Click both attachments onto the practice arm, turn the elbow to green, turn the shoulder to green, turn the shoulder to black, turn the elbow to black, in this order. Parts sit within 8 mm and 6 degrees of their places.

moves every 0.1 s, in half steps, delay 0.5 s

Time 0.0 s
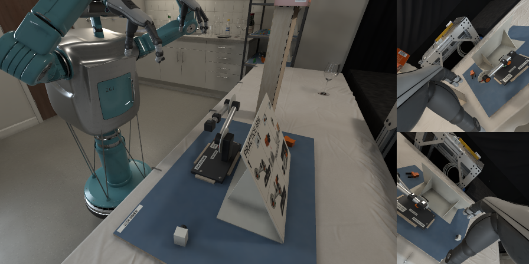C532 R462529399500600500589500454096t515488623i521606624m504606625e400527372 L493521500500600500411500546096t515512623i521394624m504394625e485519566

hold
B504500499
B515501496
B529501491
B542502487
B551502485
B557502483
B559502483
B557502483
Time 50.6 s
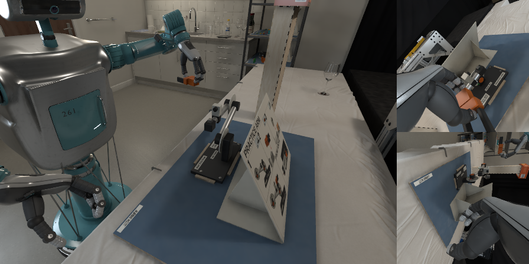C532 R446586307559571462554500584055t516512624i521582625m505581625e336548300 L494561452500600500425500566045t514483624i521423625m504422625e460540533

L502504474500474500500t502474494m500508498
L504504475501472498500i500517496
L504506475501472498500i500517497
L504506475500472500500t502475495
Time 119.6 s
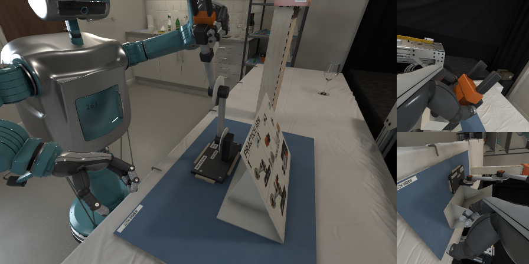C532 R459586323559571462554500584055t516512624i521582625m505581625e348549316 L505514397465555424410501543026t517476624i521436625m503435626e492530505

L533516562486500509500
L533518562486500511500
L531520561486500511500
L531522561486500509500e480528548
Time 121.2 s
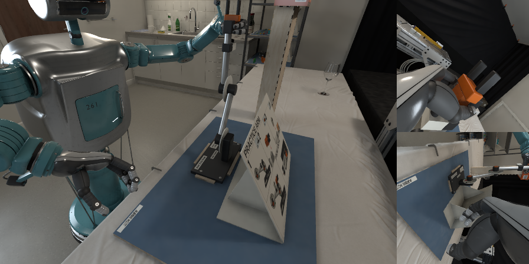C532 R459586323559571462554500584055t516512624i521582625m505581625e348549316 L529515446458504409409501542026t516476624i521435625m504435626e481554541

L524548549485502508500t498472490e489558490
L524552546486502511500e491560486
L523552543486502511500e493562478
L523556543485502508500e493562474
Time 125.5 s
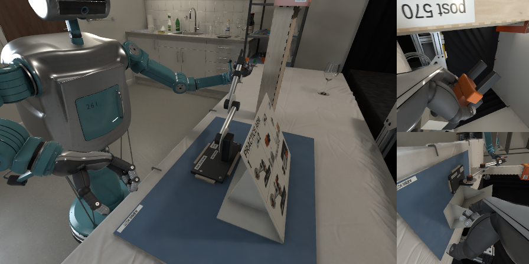C532 R459586323559571462554500584055t516512624i521582625m505581625e348549316 L552556495467440428409499542026t516476624i521435625m504435626e475591526

L490486484512500495500
L490486484512502495500
L490488484512500495500
L490490484510500494500
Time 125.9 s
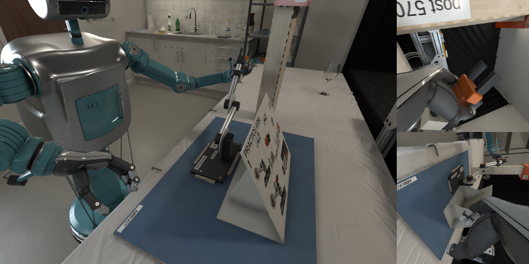C532 R459586323559571462554500584055t516512624i521582625m505581625e348549316 L551554493465443425410499543026t515476624i520436625m504435626e475590526

L492490485510500494500
L493492487507500495500
L494494490506500497500
L497496494504500497500
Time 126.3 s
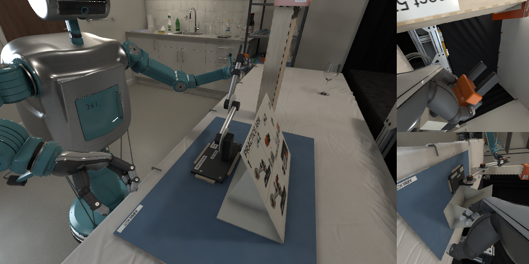C532 R459586323559571462554500584055t516512624i521582625m505581625e348549316 L550551490463450422410499543026t514476624i520436625m504435626e475589528

L497498494504500497500
hold
hold
L497500496
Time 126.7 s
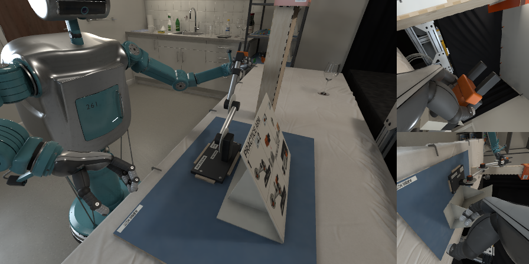C532 R459586323559571462554500584055t516512624i521582625m505581625e348549316 L549549488462456419410499543026t514476624i520436625m504435626e475588529

hold
hold
L497500494501500498500
L497498494
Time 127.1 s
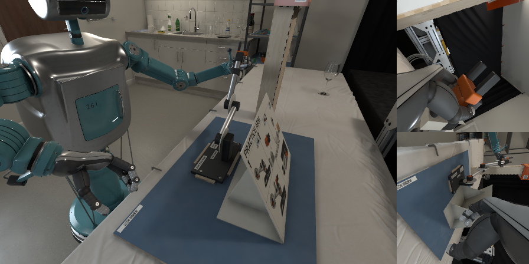C532 R459586323559571462554500584055t516512624i521582625m505581625e348549316 L548549487462458418410499543026t514476624i520436625m504435626e475588530

L494494490504500497500
L493492487506500497500
L492492485509500496500
L491490482510500494500
L490488479511500492500
L490488477513500493500
L487486473515500492500
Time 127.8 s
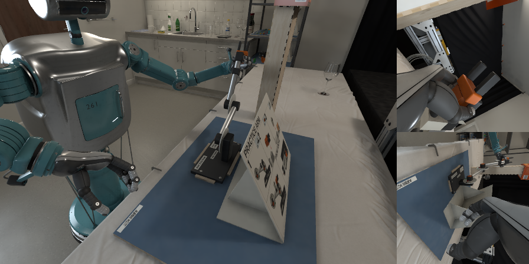C532 R459586323559571462554500584055t516512624i521582625m505581625e348549316 L548548487462459417409499542026t514476624i520436625m504435626e475588530

L485486472516500490500
L483486468519500490500
L482486466521500490500
L479486462521500490500
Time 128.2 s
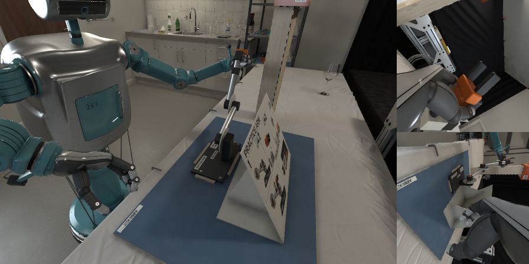C532 R459586323559571462554500584055t516512624i521582625m505581625e348549316 L547546483460466415410499543026t514476624i520436625m504435626e475586531

L480488460522502489500e501482512
L480490460522502489500e503480513
L479492462522500489500e501482512
L479494462522500489500e503482508
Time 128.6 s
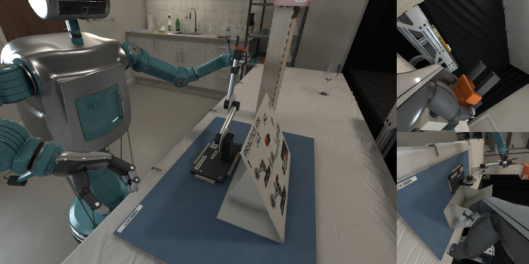C532 R459586323559571462554500584055t516512624i521582625m505581625e348549316 L544544478459479411409499542026t514476624i520436625m504435626e475584533

L479494462522500489500e503482506
L480496460522502489500t499471491e507480504
L479498458521502490500
L478500459522500489500
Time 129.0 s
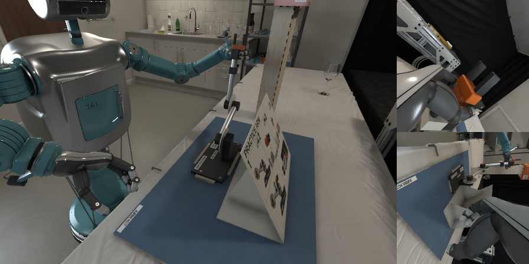C532 R459586323559571462554500584055t516512624i521582625m505581625e348549316 L540541470457496410410499543026t514476624i520436625m504435626e476580536

L478502459522500489500
L478504459522500489500
L480506460522502489500
L482508461521502490500
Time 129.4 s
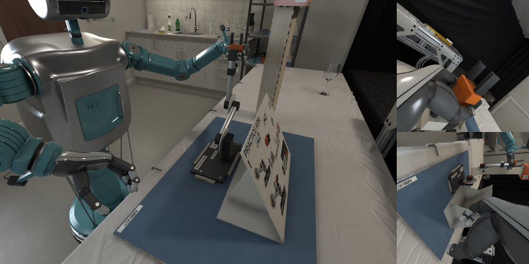C532 R459586323559571462554500584055t516512624i521582625m505581625e348549316 L537541463458513410409499542026t514476624i520436625m504435626e478575537

L482510461521500490500
L479512462522500489500
L479514462522500489500
L482516461522502489500
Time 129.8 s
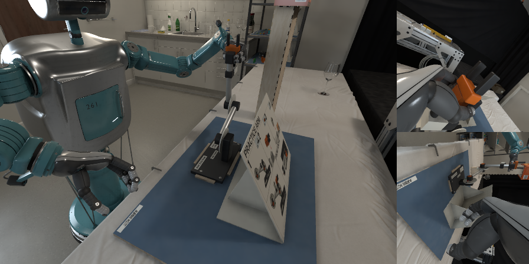C532 R459586323559571462554500584055t516512624i521582625m505581625e348549316 L533541454460530413409499542026t514476624i520436625m504435626e480571536

L481518463522502489500t500471490i500518494
L483520464521500490500
L483522464521500490500
L484524465522500489500
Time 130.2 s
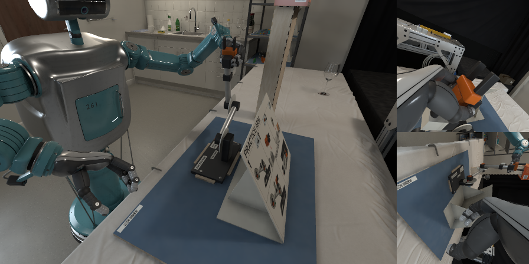C532 R459586323559571462554500584055t516512624i521582625m505581625e348549316 L529543447462545419409499542026t514476624i520436625m504435626e482568534

L483524467522502489500
L483526467521502490500
L485528468521500490500
L486528470522500489500
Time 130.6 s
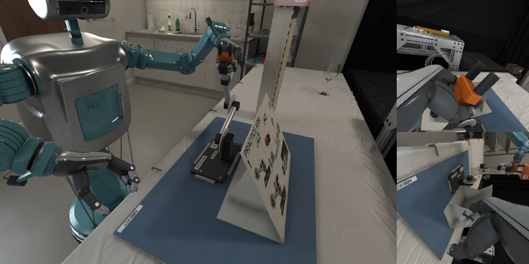C532 R459586323559571462554500584055t516512624i521582625m505581625e348549316 L525547439466560427409499542026t514476624i520436625m504435626e485565530

L487530473522500489500
L487532473522502491500
L487536473522502491500
L489536474521500490500
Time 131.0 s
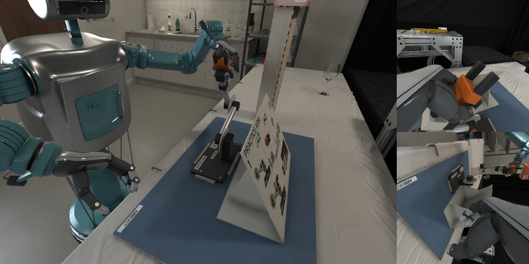C532 R459586323559571462554500584055t516512624i521582625m505581625e348549316 L522552432471572438410500543026t514476624i521435625m504435626e488563524

L489536478521500490500
L490536481522500489500
L490538481523502490500
L491538482522502491500
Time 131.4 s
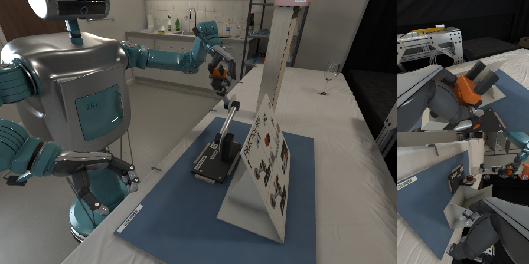C532 R459586323559571462554500584055t516512624i521582625m505581625e348549316 L519558427476583450409500542026t514476624i521435625m504435626e491562518

L493540483522500491500
L492542485522500491500
L493542487521500490500
L492542489521500490500
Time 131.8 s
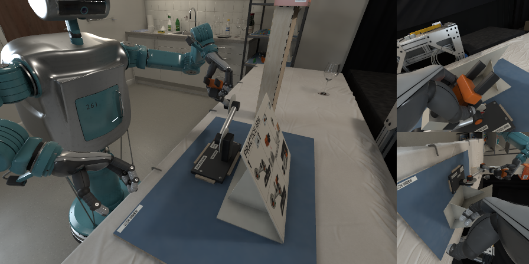C532 R459586323559571462554500584055t516512624i521582625m505581625e348549316 L517565422483591463409500542026t515476624i521435625m504435626e493561511

L493542492522500491500
L497542494522500491500
L497538496520500492500
L498534499517500493500
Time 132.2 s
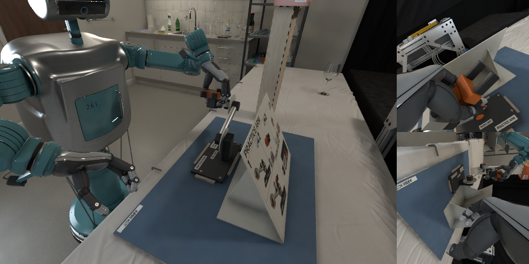C532 R459586323559571462554500584055t516512624i521582625m505581625e348549316 L515573418490597478409500543026t515476624i521435625m504435626e494561504

L499532502514500494500
L499530502513500496500e499502493
L501526503513500497500e499502493
L502520505511500497500e499502493
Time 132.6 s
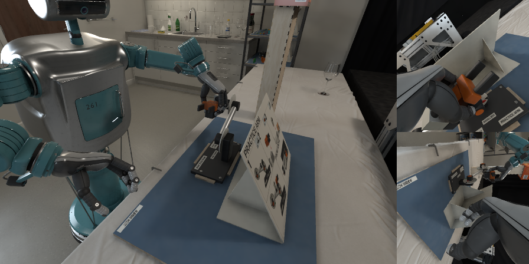C532 R459586323559571462554500584055t516512624i521582625m505581625e348549316 L514581415497600492409500542026t515476624i521435625m504435626e494561498

L502518505508500497500e499504497
L502514505507500499500e500502500
L502510505e499502502
L503506508e500502504
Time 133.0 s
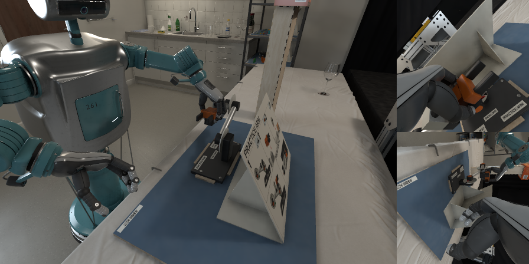C532 R459586323559571462554500584055t516512624i521582625m505581625e348549316 L513587414502600502410501543026t515476624i521435625m504434626e494562494

Le500502504
hold
hold
L501504507
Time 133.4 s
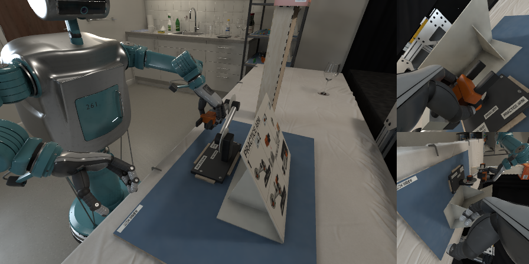C532 R459586323559571462554500584055t516512624i521582625m505581625e348549316 L513590414504600507410501543026t515476624i521435625m504435626e494562492

L502504505
L502506505
L500506504
L500506504
L500506504502500501500
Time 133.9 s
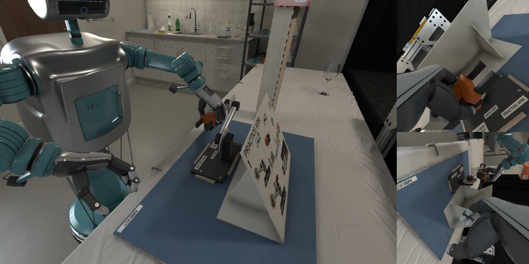C532 R459586323559571462554500584055t516512624i521582625m505581625e348548316 L513591414504600508410500543026t515476624i521435625m504435626e494563492

hold
hold
hold
L502506505t499485497i500510498m500506498
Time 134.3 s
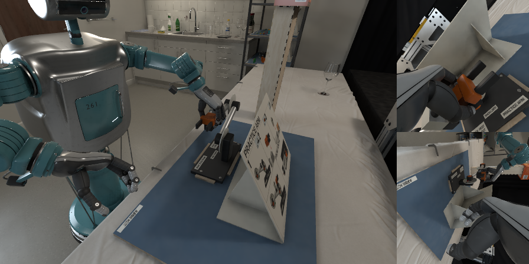C532 R459586323559571462554500584055t516512624i521582625m505581625e348548316 L513591414504600508410500543026t515476624i521435625m504435626e493563492

L500502504t501500500i500501500m500501500
Lt500501500i500499500m500499500
Lt500501500i500499500m500499500
Lt499502499i500498499m500498499
Lt499503499i500498499m500498499
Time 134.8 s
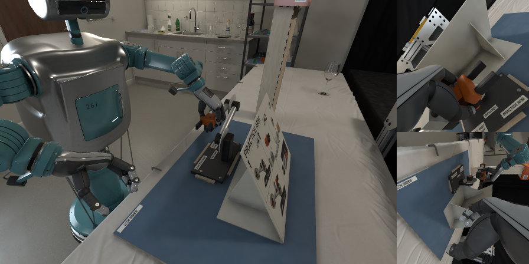C532 R459586323559571462554500584055t516512624i521582625m505581625e348548316 L513592414505600509410501543026t515476624i521435625m504435626e493563491

L502500501t500507500i500491499m500491499
Lt500511501i500485500m500486500
Lm500487500
Lt500506500i500493500m500493500
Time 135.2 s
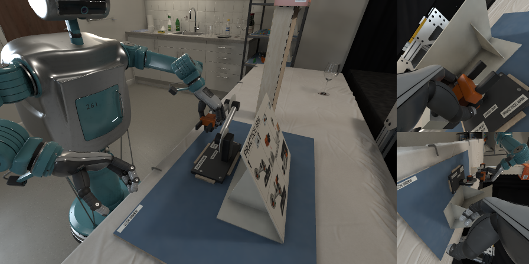C532 R459586323559571462554500584055t516512624i521582625m505581625e348548316 L513592414504600509410500543030t516478625i521433626m504432626e493563491

hold
hold
hold
hold
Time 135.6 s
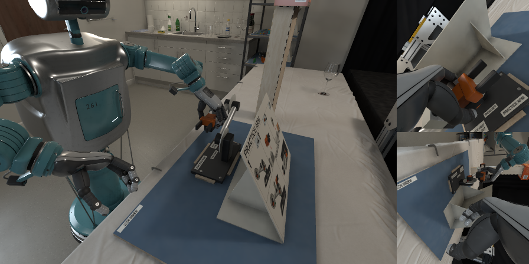C532 R459586323559571462554500584055t516512624i521582625m505581625e348548316 L513592415504600509410500543045t515484624i521424625m504424625e493563492

L500496500
L500492500
L500486500
L500480500
L501472498
L503466499
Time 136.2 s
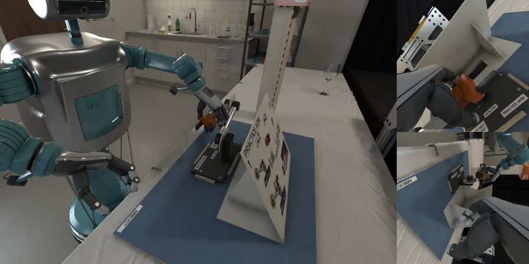C532 R459586323559571462554500584055t516512624i521582625m505581625e348548316 L513592415504600509410500543058t515490624i521417625m504417626e493563492

L502462501
L499458502t500502500i500498500m500498500
L497454501t500503500i500497500m500497500e503470495
L496452500t500502500i500498500m500498500e503466495
